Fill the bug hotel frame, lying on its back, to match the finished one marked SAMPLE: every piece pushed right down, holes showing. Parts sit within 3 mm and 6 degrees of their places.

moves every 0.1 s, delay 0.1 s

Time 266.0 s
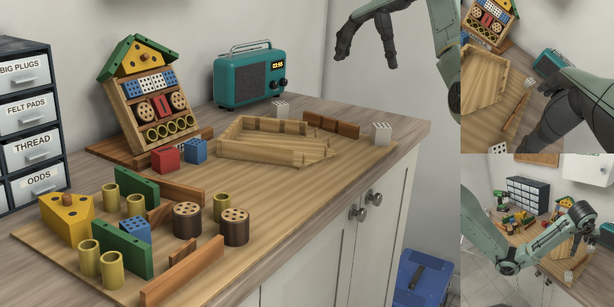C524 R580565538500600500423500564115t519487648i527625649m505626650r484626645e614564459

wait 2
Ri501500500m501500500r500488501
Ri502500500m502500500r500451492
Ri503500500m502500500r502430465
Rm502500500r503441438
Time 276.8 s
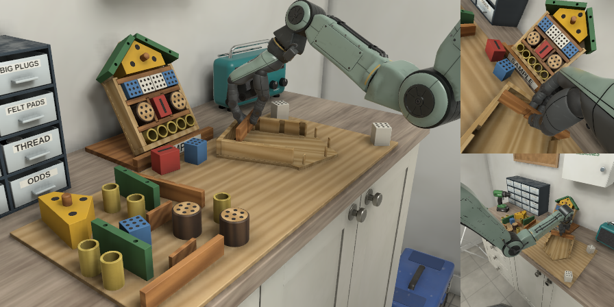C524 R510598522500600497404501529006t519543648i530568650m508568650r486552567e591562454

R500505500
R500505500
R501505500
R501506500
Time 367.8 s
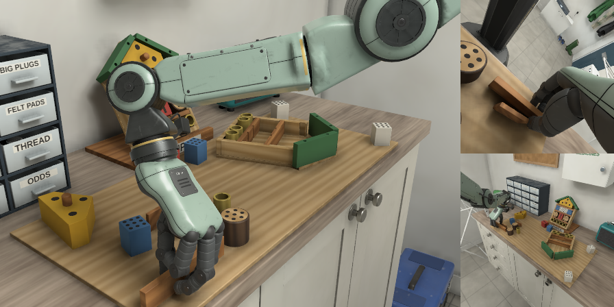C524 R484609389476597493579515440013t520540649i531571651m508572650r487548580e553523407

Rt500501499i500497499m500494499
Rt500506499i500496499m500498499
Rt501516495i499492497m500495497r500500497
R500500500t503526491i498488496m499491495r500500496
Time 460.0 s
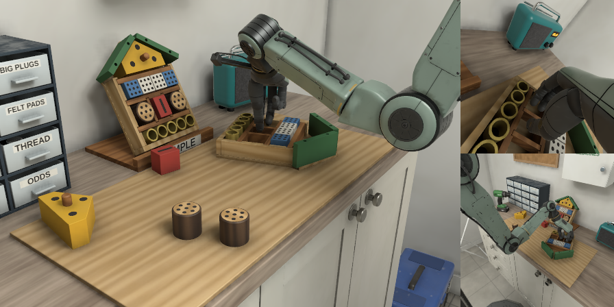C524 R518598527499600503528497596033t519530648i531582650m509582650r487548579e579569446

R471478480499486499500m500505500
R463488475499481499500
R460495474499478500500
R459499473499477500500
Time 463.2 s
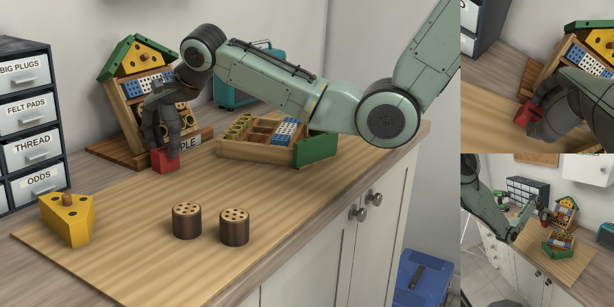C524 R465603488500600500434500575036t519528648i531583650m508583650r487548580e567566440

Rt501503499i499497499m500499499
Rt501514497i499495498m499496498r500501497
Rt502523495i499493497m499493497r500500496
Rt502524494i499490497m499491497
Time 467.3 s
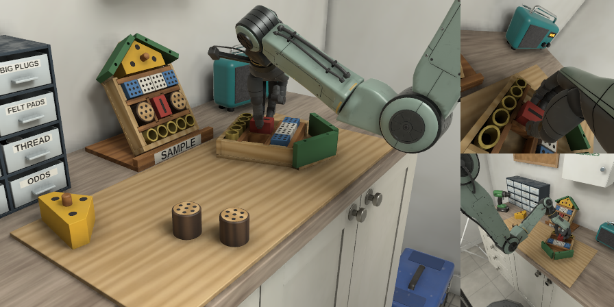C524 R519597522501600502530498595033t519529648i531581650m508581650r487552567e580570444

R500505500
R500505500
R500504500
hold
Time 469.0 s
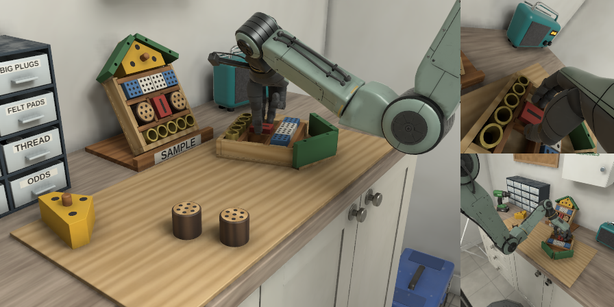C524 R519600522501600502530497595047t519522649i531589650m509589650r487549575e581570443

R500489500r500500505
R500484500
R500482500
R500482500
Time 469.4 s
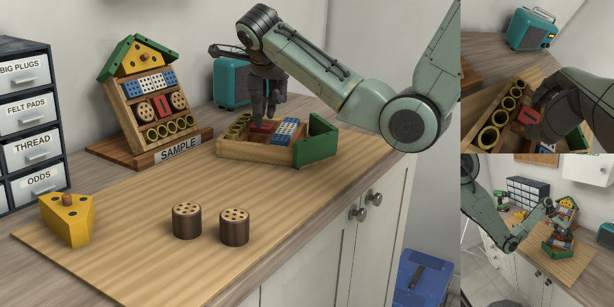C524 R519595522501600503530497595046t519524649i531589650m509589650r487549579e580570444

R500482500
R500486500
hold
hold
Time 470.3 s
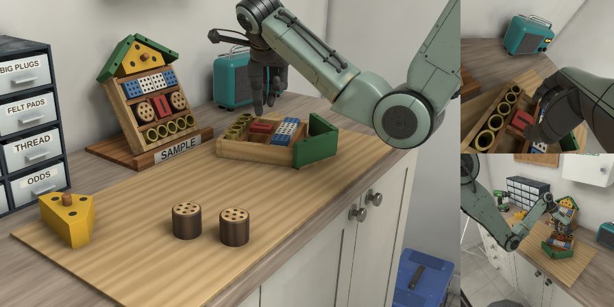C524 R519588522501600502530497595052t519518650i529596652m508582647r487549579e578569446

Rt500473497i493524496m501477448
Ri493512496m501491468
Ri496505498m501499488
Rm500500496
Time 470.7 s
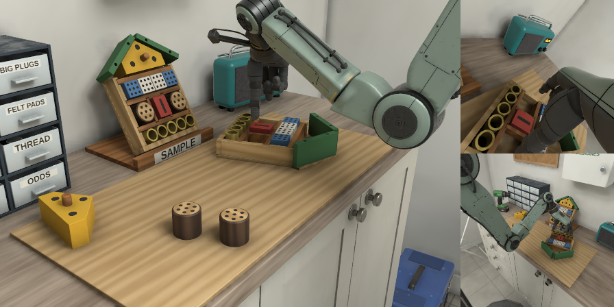C524 R519588522501600502530497595082t519487648i520624649m508552592r487549579e578569446

Rm500500498
hold
R498499494500499500500
R494497484500497500500
R489497473500494500500t501503501i500491502
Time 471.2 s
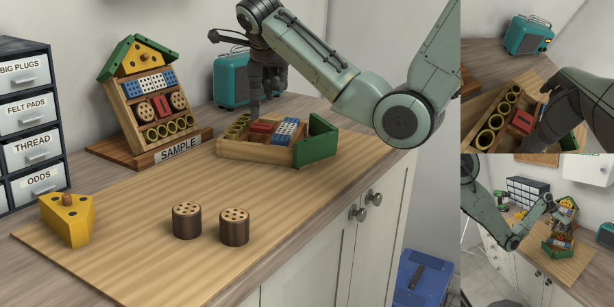C524 R518588520501600502529497596083t519487647i520626648m508552590r487549579e578569444

R486499463500491500500t500507502i499488502
R484501457499489500500t500510501i499486501
R482500454499487500500t500511500i500489500
R482500454499486500500t500510500i500490500
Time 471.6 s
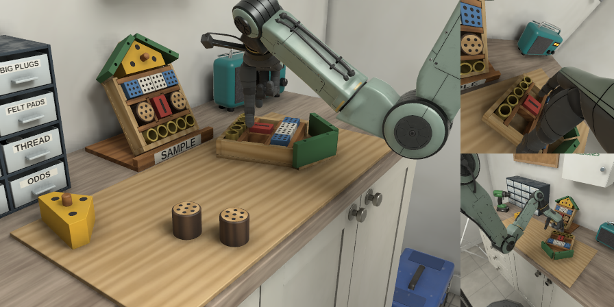C524 R513587505500600503517497599070t519493649i519613650m508552590r487549579e580571439

R482500454499486500500t500509500i500490500
R482501454499485500500t500510500i500496500
R482501454499484500500t500511500i500496500
R482500454498484500500t500501500i500497500
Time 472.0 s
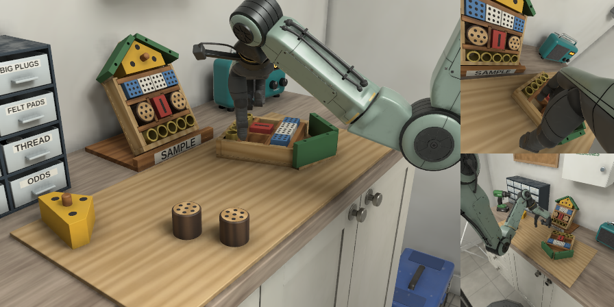C524 R506587484500600503495497600052t519506649i519601650m508552590r487549579e584572432

R482500454498484500500t500506500i501488499m500500497r500500498
R482501454498485500500t500501500i500499500m500500499r500500501
R482500454499485500500t500504500i500502500m500500501r500500501
R481500454499485500500
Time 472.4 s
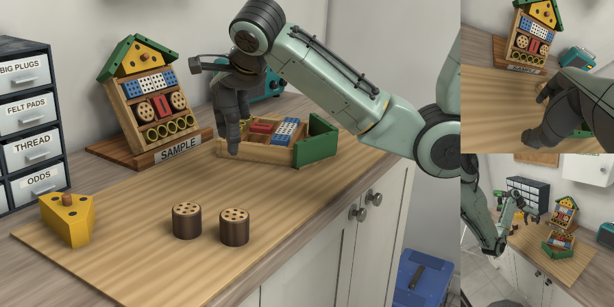C524 R499587463500600502472498596041t519513649i520593650m508552588r487549579e586573427

R481501454498485500500m500500501
R482502454498486500500
R482505455499488500500
R484511461499490500500
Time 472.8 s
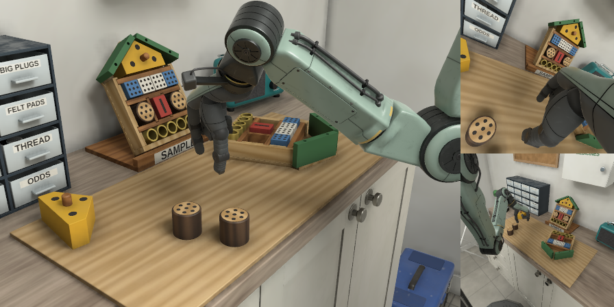C524 R491588443500600501451499587042t520514649i520598650m508552590r487549580e585573424

R487516470499493501500
R492518480499496501500
R496517490
R499512497499499500500
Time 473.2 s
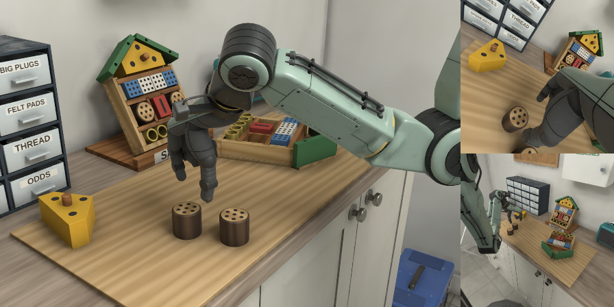C524 R486594429500600501442499581042t520514649i520598650m508552590r487549580e584572421

R500506500
R500501500
hold
hold
R497506498
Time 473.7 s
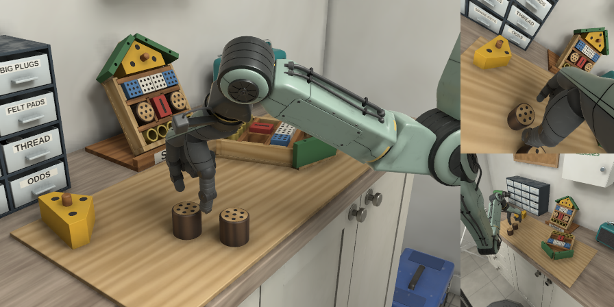C524 R486597428500600500441500581042t520514649i520598650m508552590r487549580e585573421

R494513496
R494514497
R497511498
R499506499499500501500
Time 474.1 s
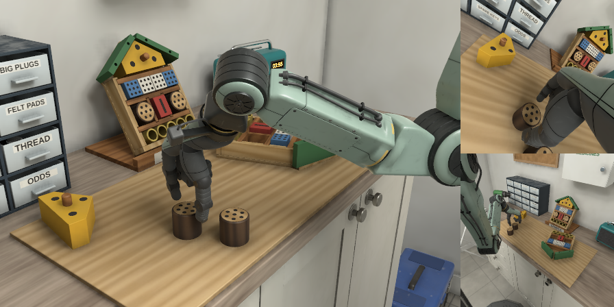C524 R484602426501600501441500581042t520514649i520598650m508552590r487549580e585572421

hold
hold
hold
R500501500t500501500i500498500
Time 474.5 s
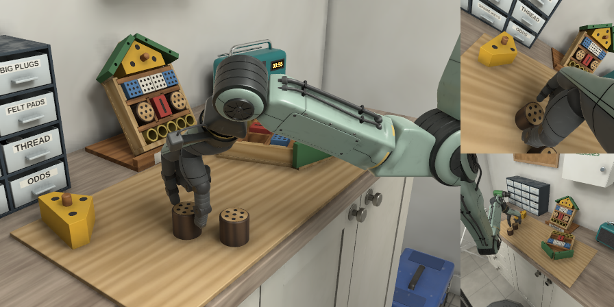C524 R484603426500600500441500581042t520514649i520598650m508552590r487549580e585573421

Rt500504500i500495500
R500500500
Rt500504500i500495500
Rt500504500i500495500
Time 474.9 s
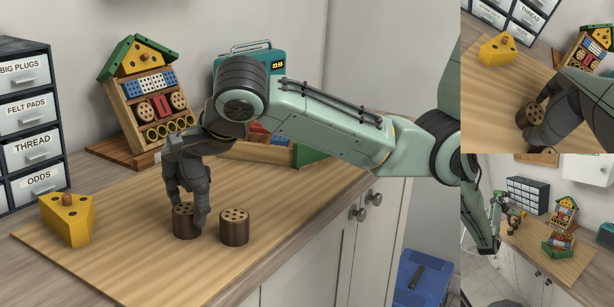C524 R484603426500600500441500581036t520518649i520593650m508552590r487549580e585573421

Rt500504500i500495500
Rt500504500i500495500
Rt500504500i500495500
Rt500500499i500495500
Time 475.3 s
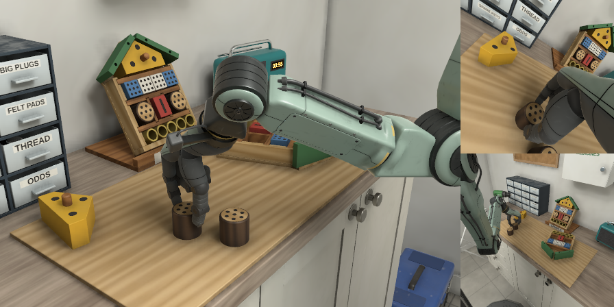C524 R484603426500600500441500581029t519522649i520588650m508552590r487549580e585573421

Rt500503499i500497499
Rt501511498i501491498m500500497r500500497
Rt501518497i502485497m500499496r500500496
R500498500t501519497i502484497m500500496
R500490501i502483497m500500496r500500497
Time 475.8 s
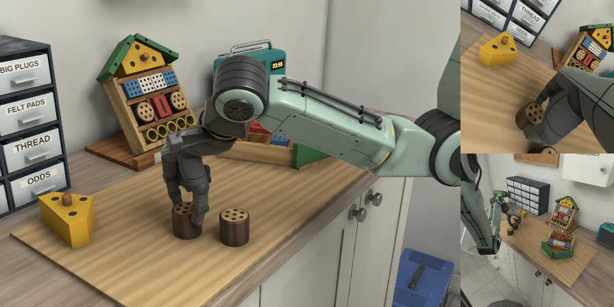C524 R484603426500600500441500581027t520523648i520586650m508552587r487549577e585573421

R501480502i502482496m500500496r500500497
R504470509m500500496r500500497
R507463517m500500496r500500497
R511466528500501500500m500500496r500501497
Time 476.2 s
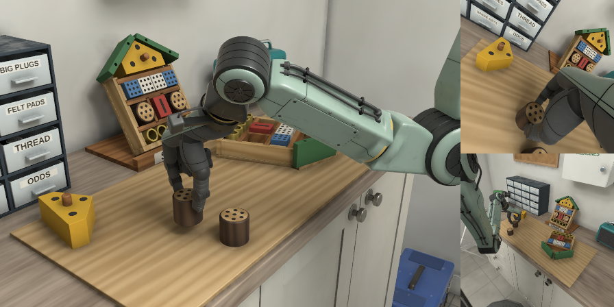C524 R484595428500600500441500581027t519524648i519586650m508552582r487549574e584572421

R515473537500502499500
R518481543500502499500m500501497r500501497
R519487545501502500500
R520493546501503500500
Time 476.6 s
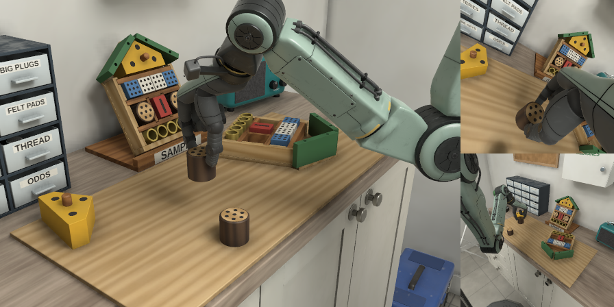C524 R490583443500600499443501582027t519523648i519586650m508552578r487550570e583572424

R520496546500503500500m500501499r500501498
R520498546501503500500
R519499546501503500500
R519499547501503500500
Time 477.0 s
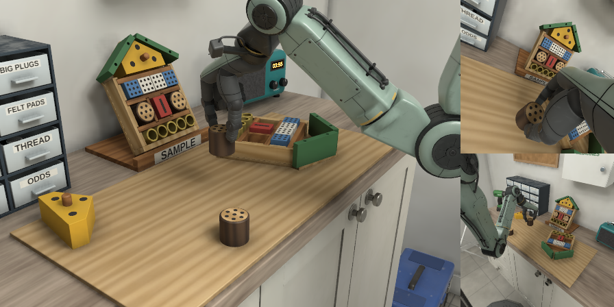C524 R499581467499600499446500584028t519523649i519586650m508554576r487551567e588573430

R520500547
R520501546501502499500
R519501546501503500500
R519503545501503500500
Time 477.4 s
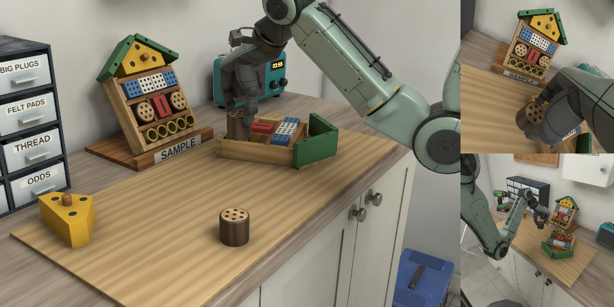C524 R507581488500600499449501586028t519523649i519586650m508554576r487551567e590573435

R518507543501503500500
R515513536
R511517526
R506518514
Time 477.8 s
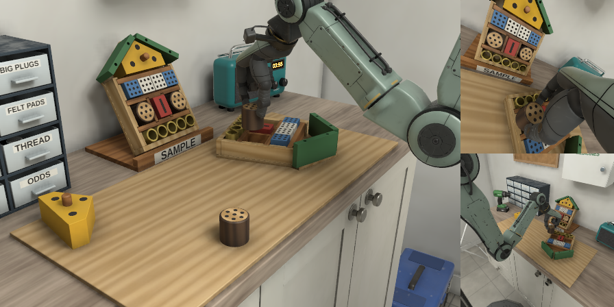C524 R513584504500600499452501588028t519523649i519586650m508554576r487551567e591573438

R502516506501501500500
R500509501
R500503500
hold
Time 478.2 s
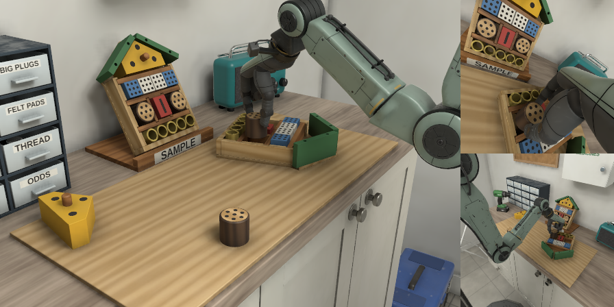C524 R515591508500600500453500588028t519523649i519586650m508554576r487551567e593573437

hold
hold
R500502500
R501504500501500501500
R501505501
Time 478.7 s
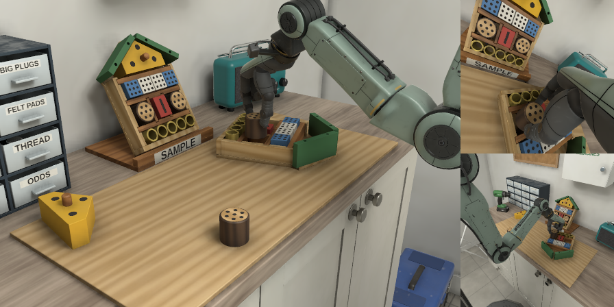C524 R515591509499600500453500588028t519523649i519586650m508554576r487551567e594574436

R500505501
R500505500
R500505499
R500506500
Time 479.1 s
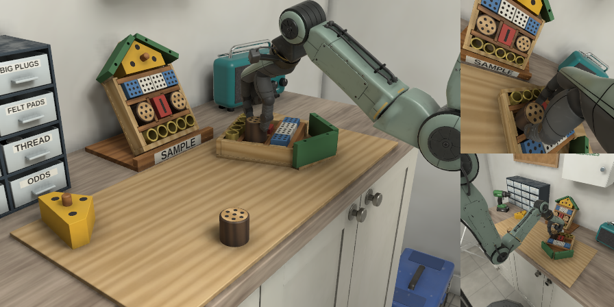C524 R515594509499600501453499588028t519523649i519586650m508554576r487551567e595574435

R500506500
R500505500
R500505500
R500505500
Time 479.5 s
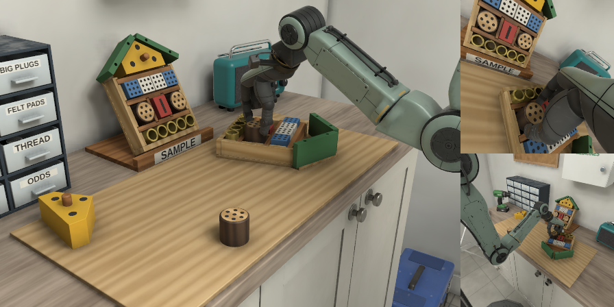C524 R515596509499600501453499588028t519523649i519586650m508554576r487551567e595574435

R500505500
R500505500
R500505500
R500505500
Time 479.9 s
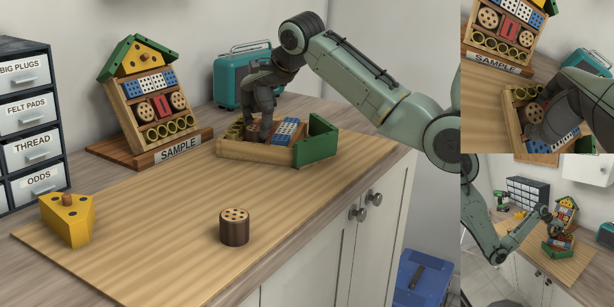C524 R515598509499600501453499588028t519523649i519586650m508554576r487551567e596574434

R500504500
hold
hold
Rt500516497i502484497r500501500
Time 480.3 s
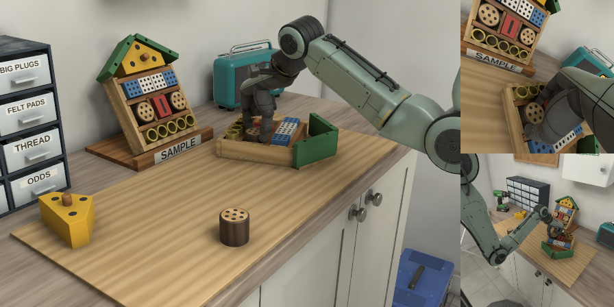C524 R515600509499600501453499588028t519523649i519586650m508554576r487551567e597574434

Rt500507499i501493499
Rt501500500i500501500r500499500
Rt500499500r500499500
Rt500499500
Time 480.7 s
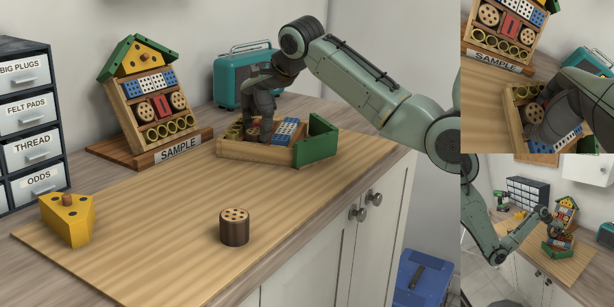C524 R515600509499600501453499588030t519522649i519588650m508554576r487551567e597574434

Rt500499500i500500499
Rt500498500i500501500
Rt500496500i500504500
hold
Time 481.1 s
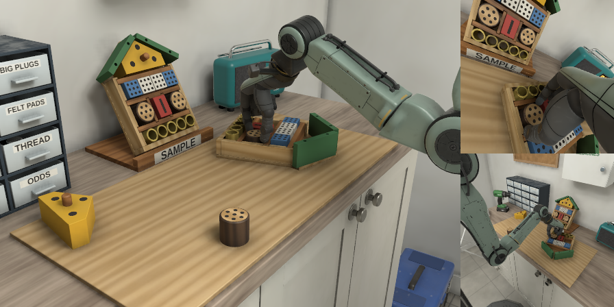C524 R515600509499600501453499588033t519520649i519589650m508554576r487551567e597574434

Rt500499500
hold
R500493499t500498500i500504500m500499505r500499505
R500484497t500496500i500506500m500498509r500499506
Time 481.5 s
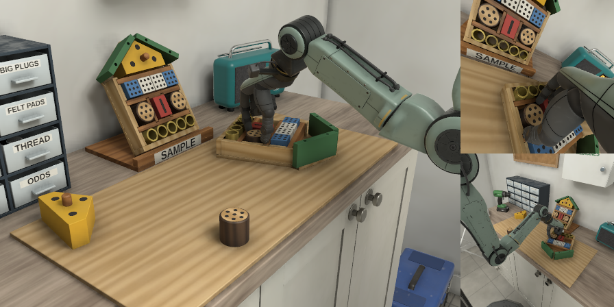C524 R515599509499600501453499588036t519518649i519593650m508553577r487550568e597574434

R498481486500499500500m500498509r500500508
R496483470500498500500m500500507r500499507
R494490457499497500500m500501505r500499506
R493496451499497500500
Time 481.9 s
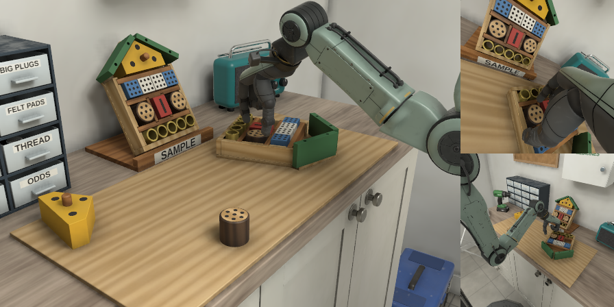C524 R514592497498600501450498587041t519515649i519598650m508552588r487549578e598575431

R493499450499497500500
R493501449499496499500m500500501
R493501450499496499500
R492501450499496500500
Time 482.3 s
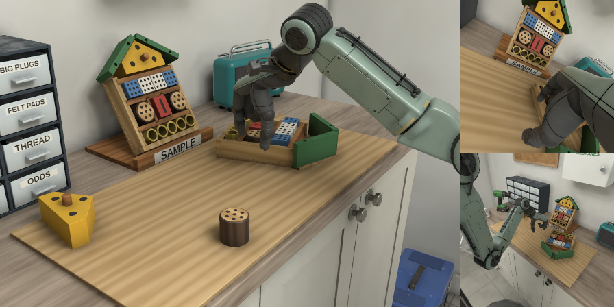C524 R512592475499600501446498584042t519514649i519598650m508553589r487549579e604575426

R493501449499496500500
R493501449499496499500
R492500449499496499500
R492500449498496499500
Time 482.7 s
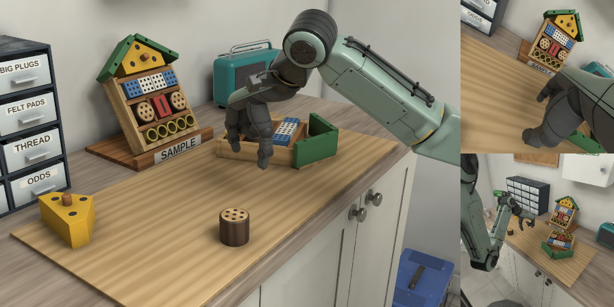C524 R509592455499600501442498581042t519514649i519598650m508553590r487549579e607575425

R493501450498496500500
R493502451499496500500
R493504456499497499500
R494507463498498499500
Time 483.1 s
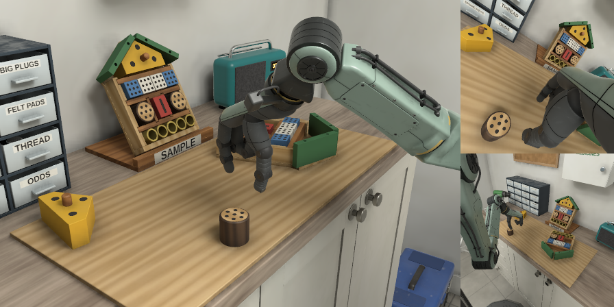C524 R507592431499600501437499578042t519514649i519598650m508553590r487549579e604575425

R496511474
R498513485499499500500
R499509494
hold
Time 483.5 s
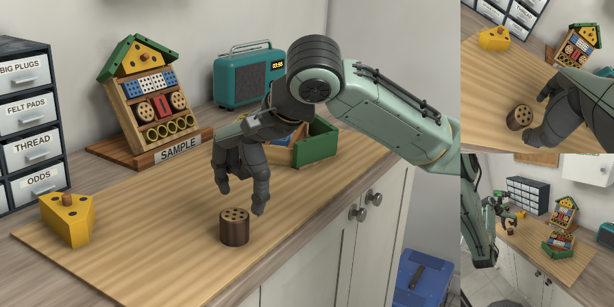C524 R506597423500600501436499577042t519514649i519598650m508553590r487549579e604575424

R500501500
hold
hold
R498505498
R495511496
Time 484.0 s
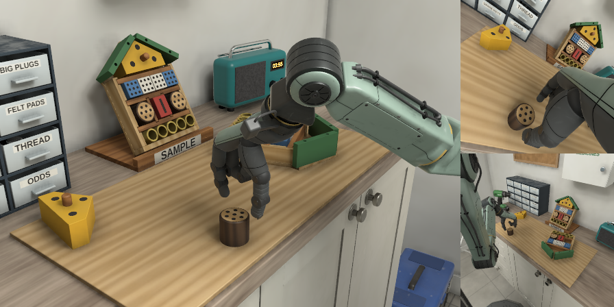C524 R506597423500600500436500577042t519514649i519598650m508553590r487549579e604575424

R495514496
R497513498
R499509499
hold
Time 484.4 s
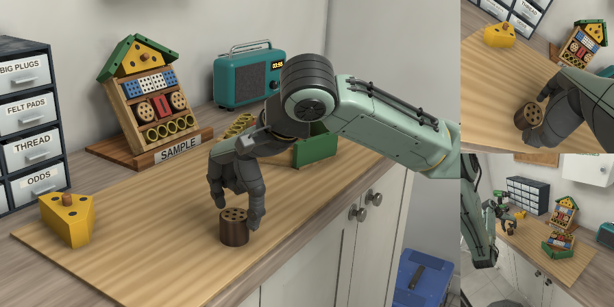C524 R504603422500600500436500577042t519514649i519598650m508553590r487549579e604575424

hold
R500500500t500501500i500499500
Rt500504500i500496500
Rt500505500i500495500
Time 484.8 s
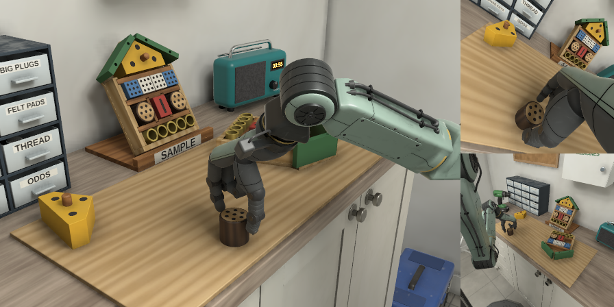C524 R504603421500600500436500577040t519515649i519596650m508553590r487549579e604575424

Rt500505500i500495500
Rt500504500i500495500
Rt500504500i500495500
Rt500504500i500495500
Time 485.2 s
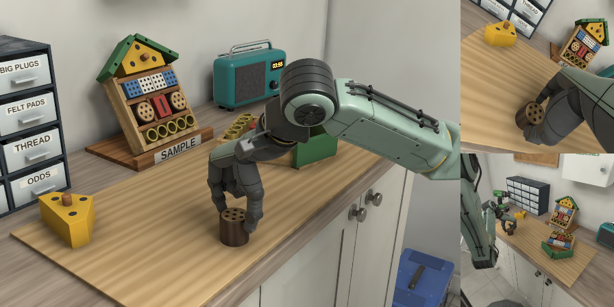C524 R504603421500600500436500577031t519521649i519590650m508552590r487549579e604575424

Rt500504500i500496500
Rt501500500i500499500
R500493501t501506499i501493499m500500499r500500499
R500483501t501513498i502487498m500500496r500500496
R501472508t501518497i502483497
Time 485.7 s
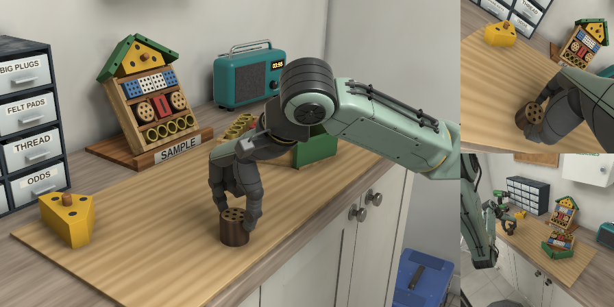C524 R504602422500600500436500577029t520522649i520588650m508552589r487549579e604575424

R503465518m500500496r500500496
R506467530500501499500t501519496i502483496m500500496r500500497
R508475541500502499500m500500496r500500497
R509484547500502500500i502482496m500500496r500501497
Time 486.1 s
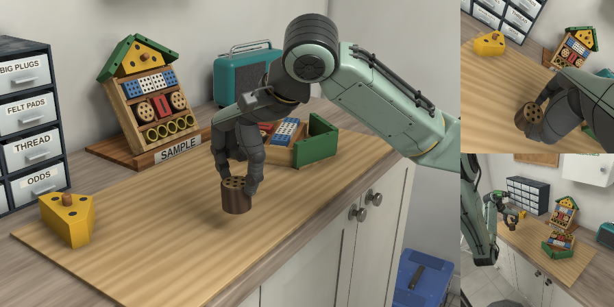C524 R506587432500600499437500578026t519524648i520586650m508553583r487549574e600575424

R510490549501502500500t501518497m500500496r500501497
R511494550501503500500
R510497550501503500500m500500497r500501497
R510499550501503500500
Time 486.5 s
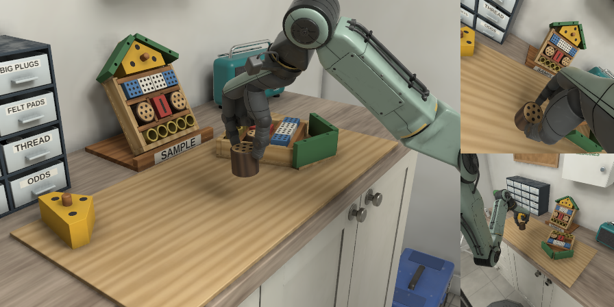C524 R509583451500600499439501580026t519524649i519586650m508553579r487550571e601575426

R510500551501503500500m500501498r500501498
R510501551501503500500
R510500550502504500500
R510500550502504500500
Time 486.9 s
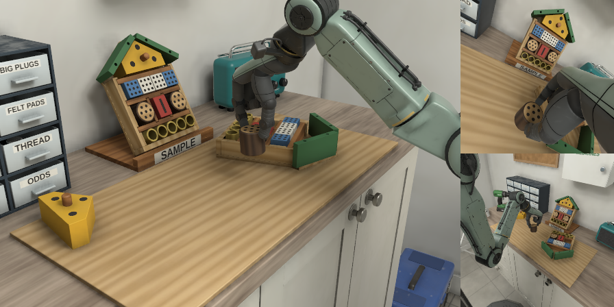C524 R513583476500600499443501582027t519524649i519586650m508554576r487551568e599575429

R509500551501503500500
R510500551501503500500
R510500551501503500500
R510500551501503500500
